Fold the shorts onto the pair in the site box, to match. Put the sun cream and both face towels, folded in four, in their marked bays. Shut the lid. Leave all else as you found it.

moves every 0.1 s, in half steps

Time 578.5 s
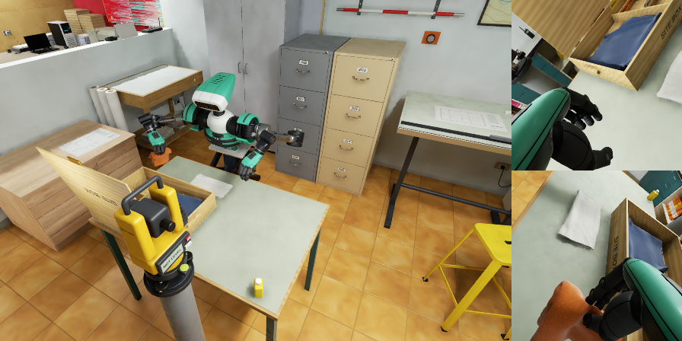C536 R357727610493599507572510431008t514525624i522548625m504549626r487548621l472550610e321716691 L490715536497600498583503556041t515481624i521426625m504425625r488425622l472422609e558704608

R496482475501526501500
R496480469501532501500e499490475
R494478465501536501500e500488473
R495478463501538501500
R494478465501538501500
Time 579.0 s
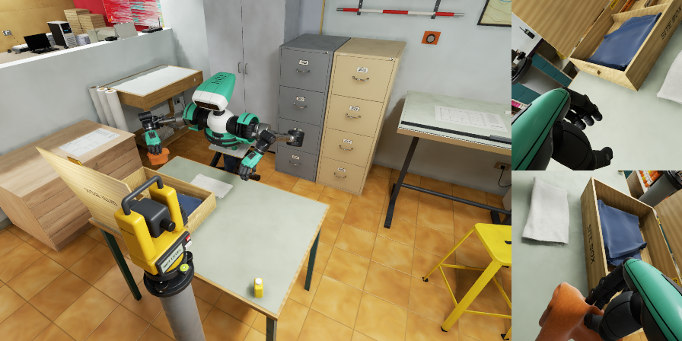C536 R356721602495599511549512414008t513525624i522548625m504549627r487548621l472550610e322714684 L490715535497600498583504556041t515481624i521426625m504425625r488425622l472422609e558703608

R494480468500538503500
R491478468500538503500
R491478465500536500500
R490482461500536500500
R487486455500538503500t505521495
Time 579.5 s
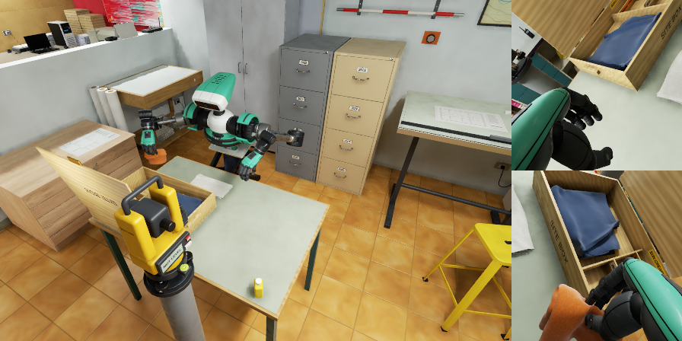C536 R353716591499599514513514402008t511526624i522548625m504550627r487548621l472550610e323711675 L490715536497600498583503556041t515481624i521426625m504425625r488425622l472422609e558703608

R479488446500538503500
R472492436501538501500
R463500428500536500500
R457504420499536501500
R455506416499538501500t506521495e524480444
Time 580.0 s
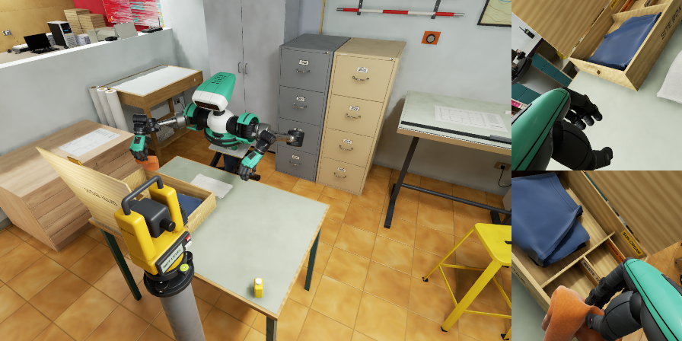C536 R344715573503599514479515403007t510526624i522547624m504550627r487548621l472550610e327708661 L490715536497600498583503556041t515481624i521426625m504425625r488425622l472422609e558703608

R455504413499538501500e530476441
R452508410497534503500e534478439
R451516409497528503500t507521494
R451528409497520503500
R452532410497512503500
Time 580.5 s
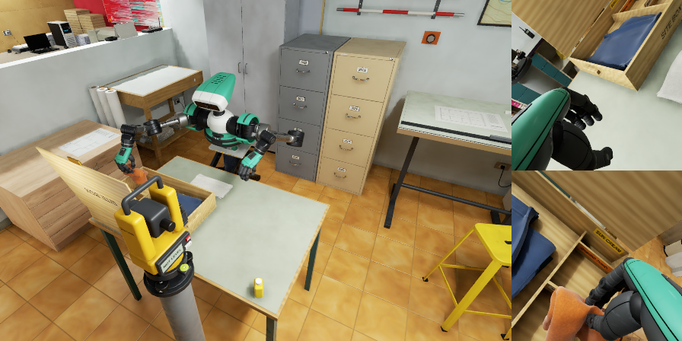C536 R332720549506599513456515412007t509527624i522547624m504551627r487548621l472549610e338702644 L490715535497600498583503556041t515481624i521426625m504425625r488425622l472422609e558704608

R457534420496506502500
R463532431494502503500
R468538443
R477556460
R486570477497500503500
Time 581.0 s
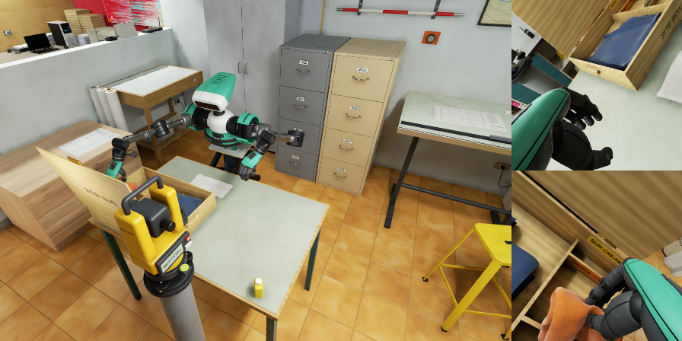C536 R324731534506599511454513412007t509527624i522547624m504551627r487548622l472550610e354698630 L490715535497600498583504556041t515481624i521426625m504425625r488425622l472422609e558704608

R495578493
R499574501496500502500
R497566497494500503500
R494556489490500505500
R492546479489500506500
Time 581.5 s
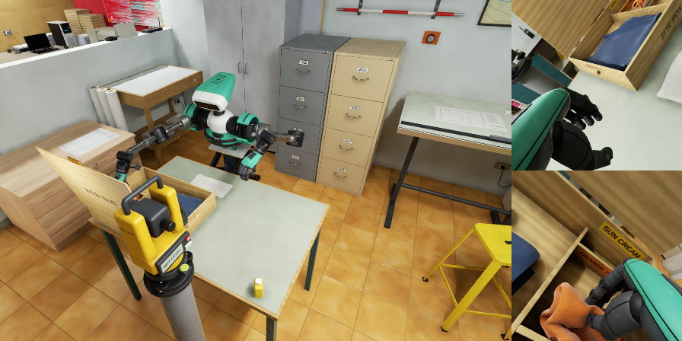C536 R322749532502600506454507412007t509527624i522547624m504551627r487548622l472549610e350709632 L490715535497600498583504556041t515481624i521426625m504425625r488425622l472422609e558704608

R488540475486500506500
R487534472482500508500
R488530478481500509500e485524513
R494524492483500509500
R502520504490500505500t507519495i498491496m500491495
